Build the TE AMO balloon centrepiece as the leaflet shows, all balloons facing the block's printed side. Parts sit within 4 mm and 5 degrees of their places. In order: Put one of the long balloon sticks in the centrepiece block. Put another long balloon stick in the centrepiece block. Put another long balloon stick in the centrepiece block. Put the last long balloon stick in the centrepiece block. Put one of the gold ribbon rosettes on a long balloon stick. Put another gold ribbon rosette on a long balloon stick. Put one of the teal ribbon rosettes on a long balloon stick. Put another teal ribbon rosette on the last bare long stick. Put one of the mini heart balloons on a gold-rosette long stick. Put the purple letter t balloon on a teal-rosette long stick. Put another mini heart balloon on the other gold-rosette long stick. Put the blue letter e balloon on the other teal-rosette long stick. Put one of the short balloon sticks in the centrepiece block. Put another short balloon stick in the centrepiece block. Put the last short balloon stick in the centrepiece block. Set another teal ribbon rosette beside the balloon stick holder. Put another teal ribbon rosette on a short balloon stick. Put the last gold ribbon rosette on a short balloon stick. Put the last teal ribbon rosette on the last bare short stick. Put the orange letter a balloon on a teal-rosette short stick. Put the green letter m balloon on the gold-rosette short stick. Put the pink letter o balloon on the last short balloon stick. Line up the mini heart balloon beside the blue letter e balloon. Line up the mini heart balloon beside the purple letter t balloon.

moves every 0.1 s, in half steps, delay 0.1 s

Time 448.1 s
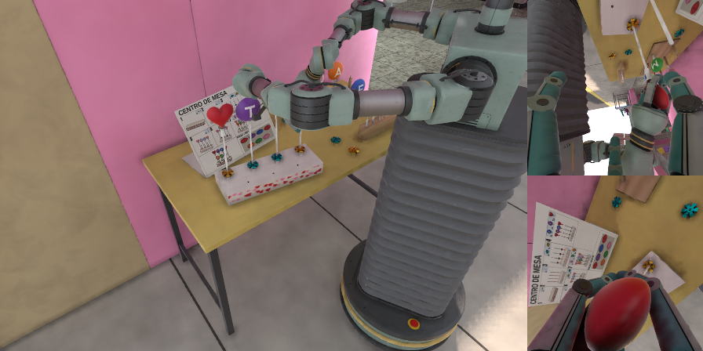C542 R529674556471585543546552428000t500496647i508505647m491505647e590607582 L521658510559567546426522563142t500582647i571459647m429459647e525607425

R504522502
R502518502
R502510502
hold
hold
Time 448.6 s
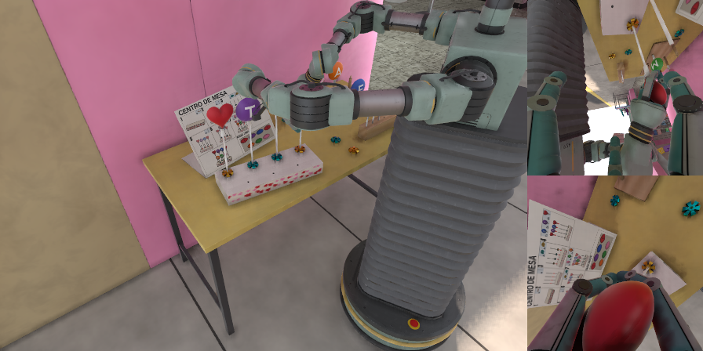C542 R529678556471585543546552428000t500496647i508505647m492505647e590610582 L521658510559567546426522563142t500582647i571459647m429459647e525607425

hold
hold
R504496500t500506497i493495496m507496496
R504494500t500509495i489493493m511493493
Rt500505497i492495495m507495496
R504494500t500497499i499499498m501499499
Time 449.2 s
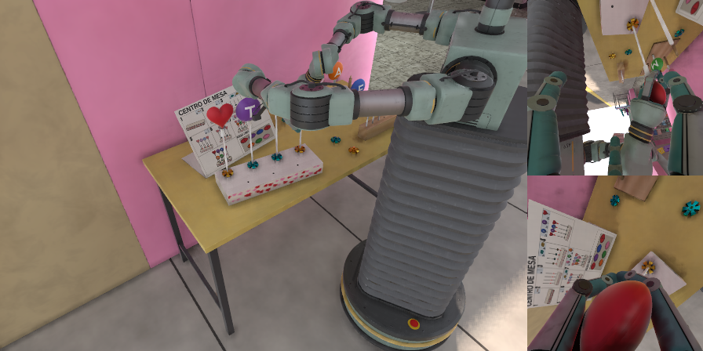C542 R529678556471585543546552428000t500496647i507505647m492505646e590610582 L521658510559567546426522563142t500582647i571459647m429459647e525607425

Rt500491500i504501500m497501500
Rm496502500
hold
Rt500495501i504502501m496502501
Rt500493500i506504500m494503500
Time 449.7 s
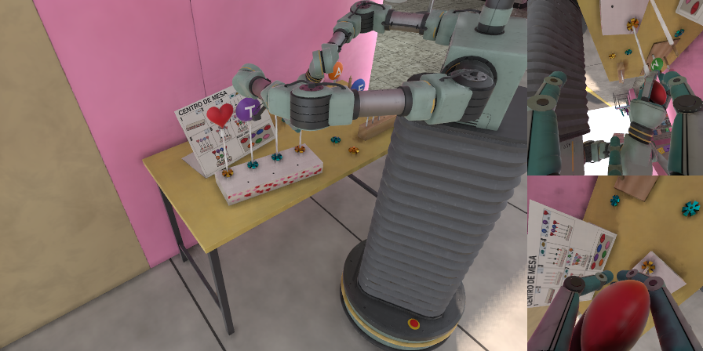C542 R529678556471585543546552428008t500488646i511506646m489506646e590610582 L521658510559567546426522563142t500582647i571459647m429459647e525607425

Ri505503500m495503500
hold
hold
hold
Rt500496500i504502500m496502500
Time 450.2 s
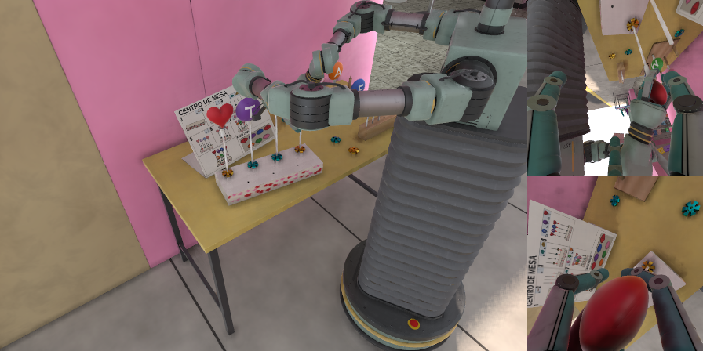C542 R529678556471585543546552428021t500481646i516509647m484509646e590610582 L521658510559567546426522563142t500582647i571459647m429459647e525607425

Rt500493500i506504500m494504500
hold
Ri504502500
Rt500497500i504502500m496502500
Rt500492500i508504500m492504500
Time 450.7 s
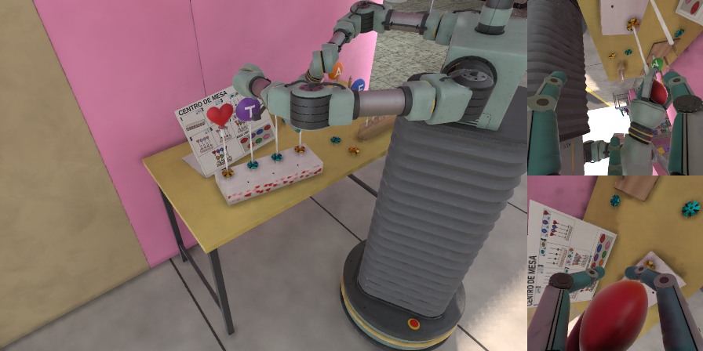C542 R529678556471585543546552428035t500474646i522513647m478513646e590610582 L521658510559567546426522563142t500582647i571459647m429459647e525607425

hold
hold
hold
hold
Rt500496500i504502500m496502500
Rt500490500i509505500m491505500
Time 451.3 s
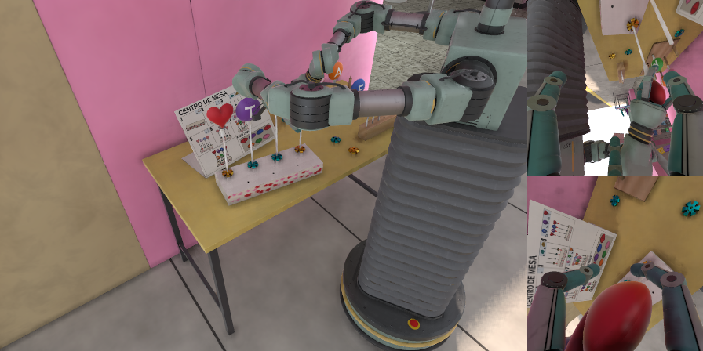C542 R529678556471585543546552428052t500466646i529517647m471517646e590610582 L521658510559567546426522563142t500582647i571459647m429459647e525607425

hold
hold
hold
hold
Rt500496500i504502500m497502500
Rt500490500i508505500m492505500
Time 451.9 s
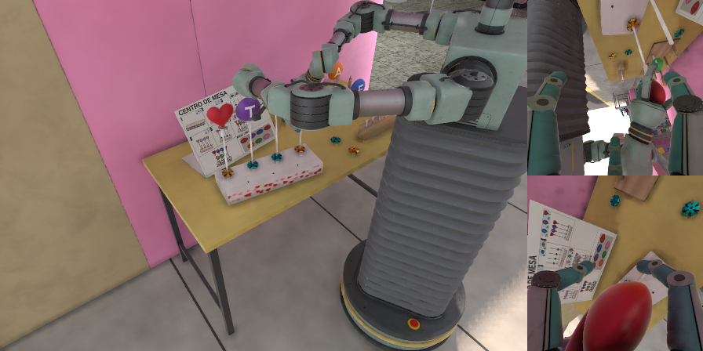C542 R529678556471585543546552428071t500457646i538522647m462522646e590610582 L521658510559567546426522563142t500582647i571459647m429459647e525607425

Rt500491500
hold
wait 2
Rt500496500i504502500m497502500
Rt500494500i506503500m495503500
Ri505503500
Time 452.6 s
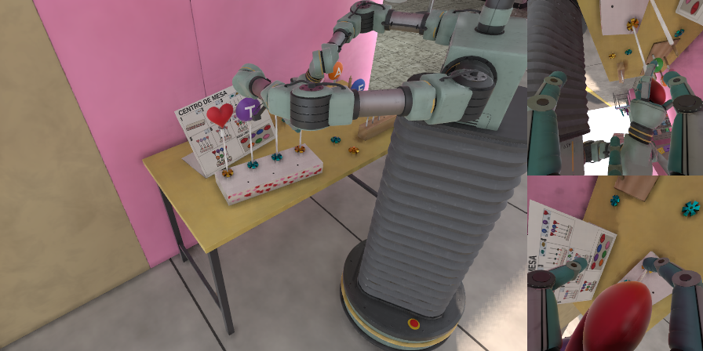C542 R529678556471585543546552428091t500446646i546527647m454527646e590610582 L521658510559567546426522563142t500582647i571459647m429459647e525607425

hold
hold
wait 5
R510480493 L505496492500506506500
R515464485 L507492482503514510500
R521448479 L508488471505522516500
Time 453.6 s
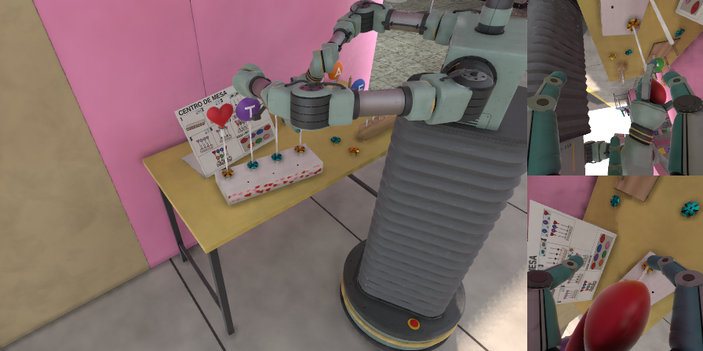C542 R529677555471585543546552428101t500441646i551529647m450529646e590609582 L521658510559568545427521565142t500582647i571459647m429459647e525607425

R524440472t500503500i499500500m501499500 L510486465507528518500
R526426468i498499500m502499500 L511486461507532520500
R528414464t500504500i496498500m504498500 L511484459507532522500
R528404464t500504500i495497500m505497500 L511484459507532522500
R530404464498504500500t500511500i487492500m514492500 L513484459507534522500
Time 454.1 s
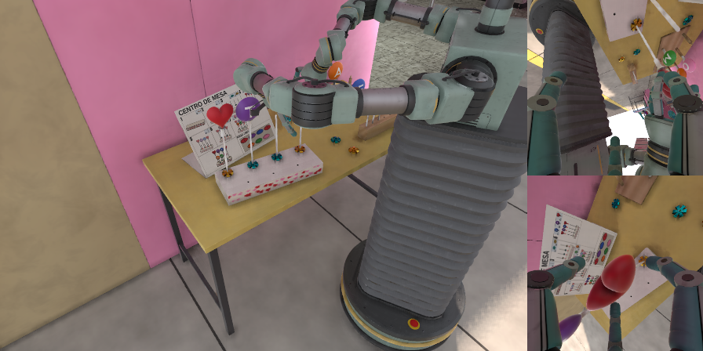C542 R533663549471585543546552428095t500445646i548528647m452528646e589598580 L522656502557573537439508579142t500582647i571459647m429459647e526603421

R526418468496510500500t500499500i499499500m502499500 L515482459507534522500
R519436477494520502500t500505500i490494499m510494499 L519478457507534522500
R511462487492528505500t500497500i504502500m495503500e497470478 L525470450505534522500
R504478496490534505500i503502500m496502500 L530462442506534524500
R500490502490536505500 L542452433504536526500
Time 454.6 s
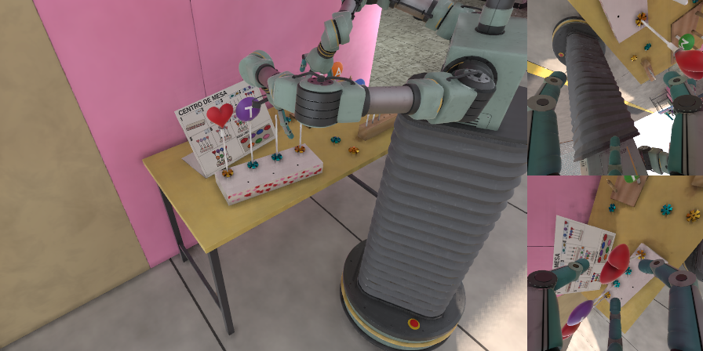C542 R537650544474586544537551422080t500450647i541524647m459524646e590583575 L525652492553580528459496591142t500582647i571459647m429459647e527598415

R500494504490536505500i502501500m498501500 L551446425504536526500
R500494504490536505500 L559440418502538528500e534450432
R500494504490536507500t500501500 L563436414502538528500e539450427
R500494504490536507500 L563432414500538528500
R500494504490536507500i499500500m501499500 L562432412500536526500
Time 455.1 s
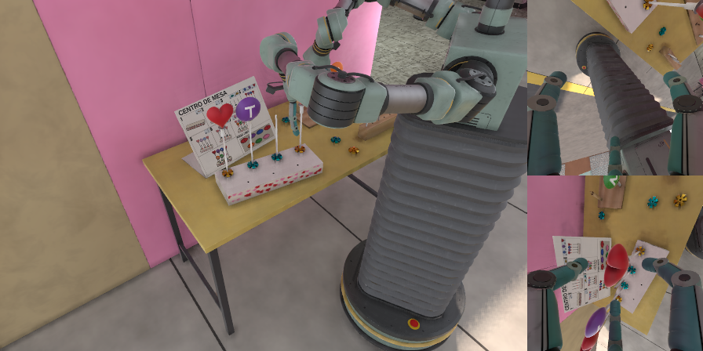C542 R536649544483589543511545411087t500449647i545526647m456526646e590580572 L535640474541589517488487598142t500582647i571459647m429459647e535587398

R498496506490534505500 L561432414500536528500
R498496506490534505500t500501500 L560434412498536528500
R498494506490534507500 L560434410498536528500
R498494504490536507500i499499500m501499500 L558436406496536528500
R500494506490536507500m501500500 L556440404494536530500
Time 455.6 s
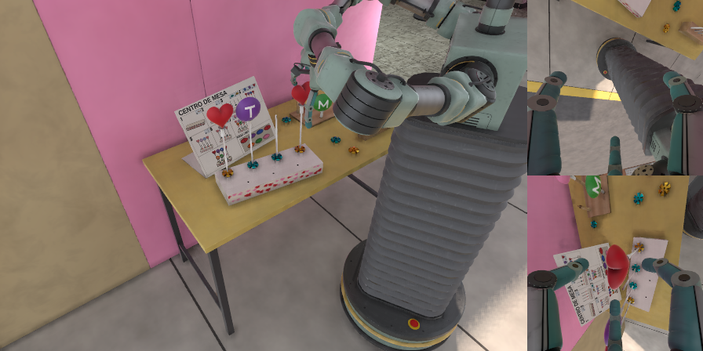C542 R536648545490591540487539409085t500450647i544526647m457525646e589578571 L546627455525596508516488598142t500582647i571459647m429459647e546581383

R500496506490536505500t500501500 L556442402494536530500
R500496506490536505500 L554442404494534530500
R500496504490536505500m501499500 L552442408494532528500
R500496504490536507500t500501500 L545448421494528526500
R500494506490536507500i499500500 L538458437493522520500
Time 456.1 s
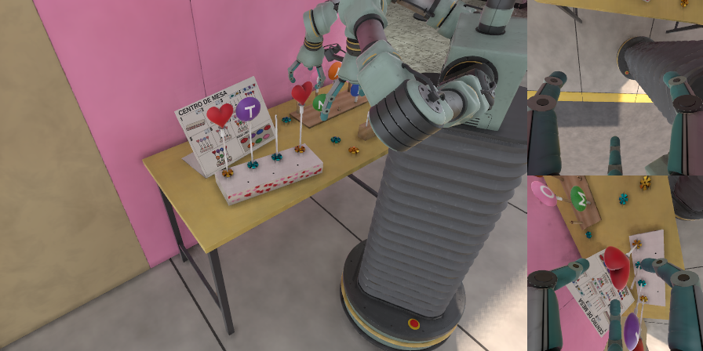C542 R535648546496593536462532413083t500450647i543525647m458524646e589576570 L555616436505600501540497592142t500582647i571459647m429459647e558581369

R500494506490536507500i499499500 L525472460495514512500
R498494506488536507500m501500500
R498496506490536507500t500501500i499499500 L508492495
R500496506490536505500
R500496506490534505500t500505500i494497500m506497500
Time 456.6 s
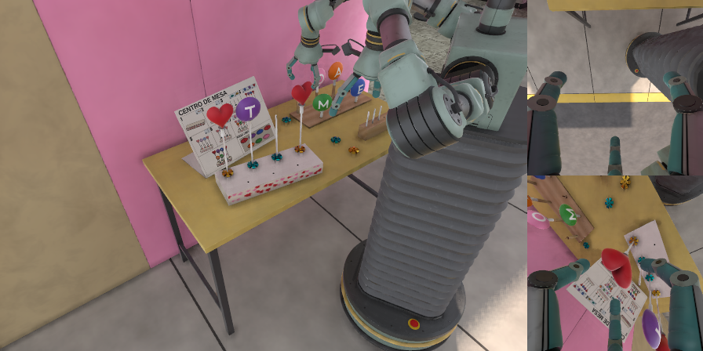C542 R535648546500595531442525422081t500451647i542524647m458524646e590575570 L558613430500600499546501589142t500582647i571459647m429459647e561581367

R500494506490534505500t500501500i499500500m501499500
R500494506490536507500
R502494506490536507500t500499500i501501500
R502494506490536507500
R500494506490536507500
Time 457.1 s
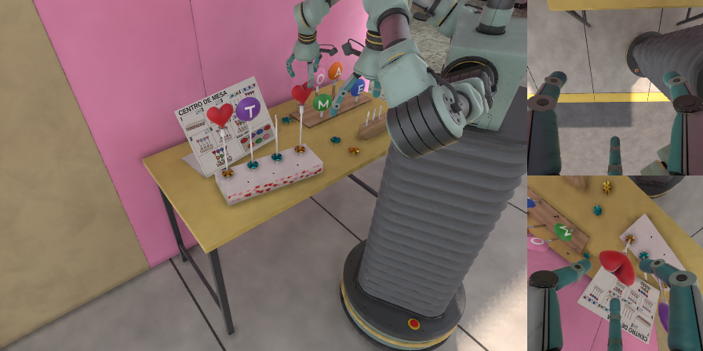C542 R534647547503597524424518438078t500453647i541524647m460523646e591574570 L558613430500600499546501589142t500582647i571459647m429459647e561581367

R500496506488536507500
R500496504488536507500t500501500i499499500m501499500
R500496506490534505500m501500500
R500494506490534505500
R502494506490536505500
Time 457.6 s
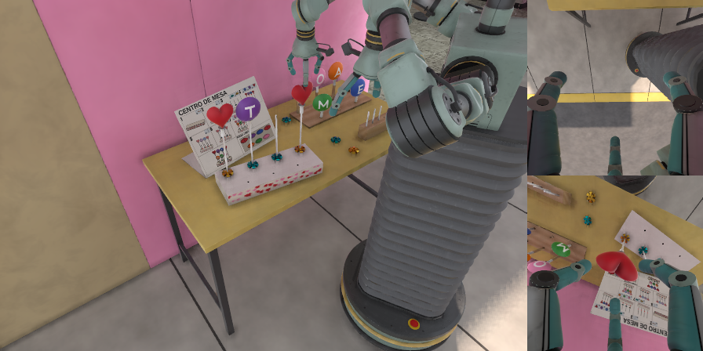C542 R534647548504599516410511458077t500453647i540523647m460523646e592574572 L558613430500600499546501589142t500582647i571459647m429459647e561581367

R502494504490536507500t500501500m501499500
R502496504490536507500
R502496506490534507500i499499500
R500496506490536505500t500501500
R500496506490536505500
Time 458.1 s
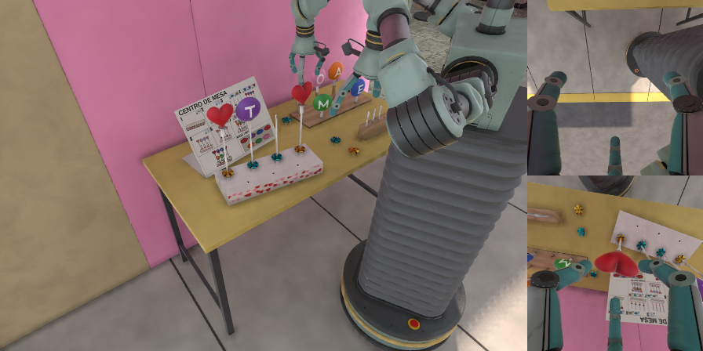C542 R533646548503600508402505481075t500454647i540523647m461522646e594573574 L558613430500600499546501589142t500582647i571459647m429459647e561581367

R500496506488536505500
R500496506490534507500
R502504506490528507500
R504510504494522504500
R504510504496514502500
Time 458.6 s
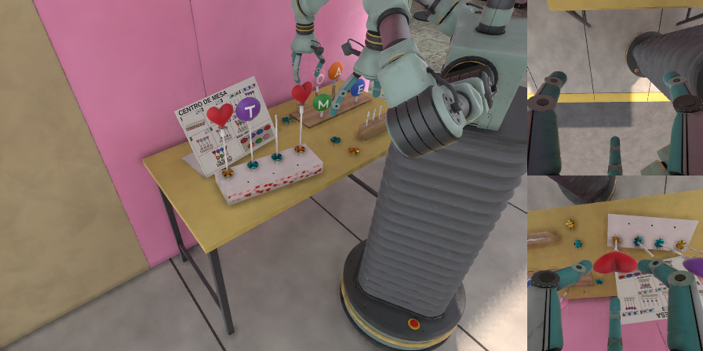C542 R532647549500600501400500505074t500455647i539522647m461522646e595572576 L558613430500600499546501589142t500582647i571459647m429459647e561581367

hold
hold
hold
hold
R504516500500496500500t500499500i501501500m499501500
R502534500500492500500t500497500i502502500m498502500
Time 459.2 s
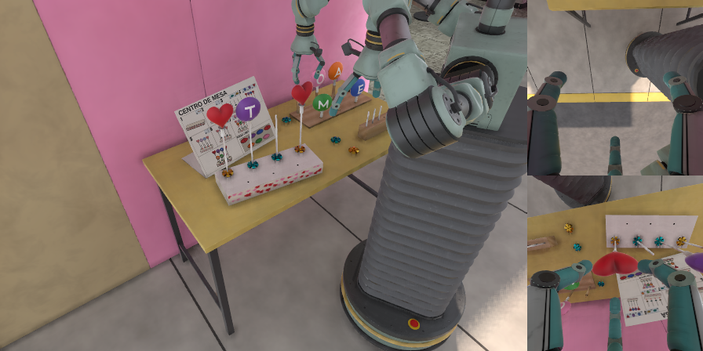C542 R532648549500600500400500509074t500455647i539522647m461522646e596573577 L558613430500600499546501589142t500582647i571459647m429459647e561581367

R504552500502488500500
R504556498502490502500i502501500m498501500
R504556498
R504552500500496500500
R502550500
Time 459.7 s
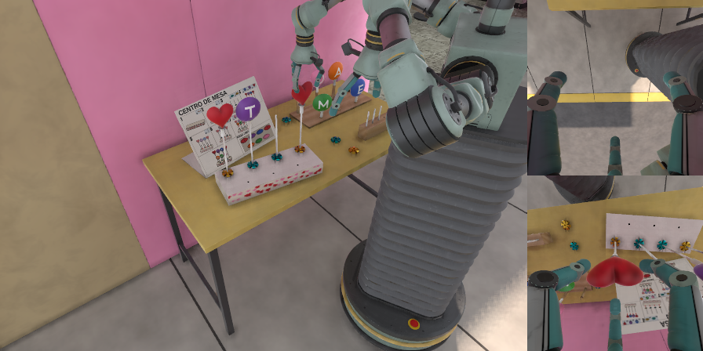C542 R532657549500600501400500504079t500452647i541524647m459524646e594578578 L558613430500600499546501589142t500582647i571459647m429459647e561581367

R502544500
R502530500
R504514502500500502500
hold
Rt500504500i496498500m504498500
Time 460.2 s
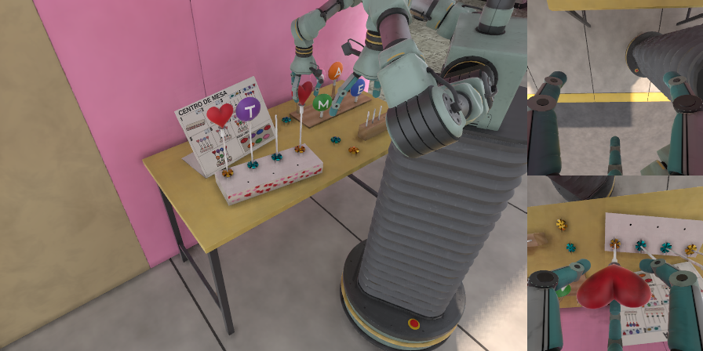C542 R532666549500600500400500503080t500452647i541524647m459524646e592584579 L558613430500600499546501589142t500582647i571459647m429459647e561581367

R504498500t500505500
Rt500505500i496498500m504497500
Rt500505500i496497500m504497500
Rt500505500i496497500m504497500
Rt500505500i495497500m504498500
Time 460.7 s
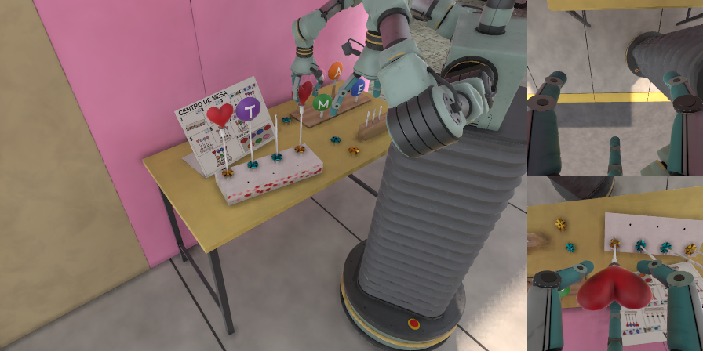C542 R532666549500600500400500503070t500458647i537522647m463521646e592584579 L558613430500600499546501589142t500582647i571459647m429459647e561581367

Rt500505500i495498500m504498500
Rt500505500i495498500m504498500
Rt500505500i495497500m504498500
Rt500505500i495497500m504498500
Rt500505500i495497500m504498500
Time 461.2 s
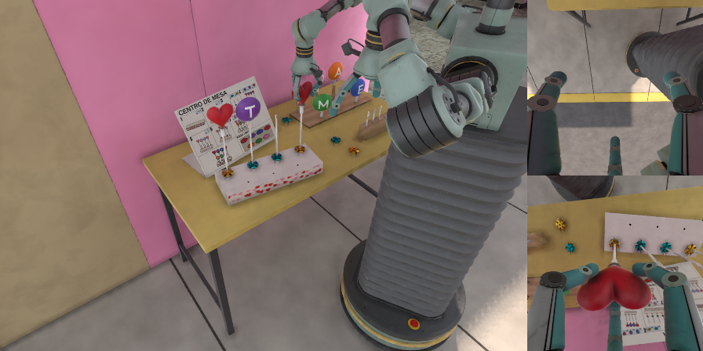C542 R532666549500600500400500503055t500465647i530518647m468518646e592584579 L558613430500600499546501589142t500582647i571459647m429459647e561581367

Rt500505500i495497500m501500500
Rt500503499i496498499m504498499
Ri496498498m505497498
Rm506496498
hold
